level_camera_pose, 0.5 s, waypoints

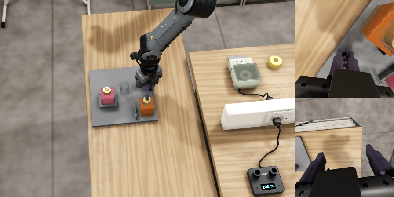R -280 1214 1408, 0 100 0, -21 0 98, 94. L 23 1433 1045, 0 100 0, -85 0 -53, 14. Base. Camera 1474, 1 82 57, 100 -1 0
R430803602500600500479500598094 L506858511500600500415500447014 B500500500

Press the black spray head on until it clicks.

L486838506500600500415500447000
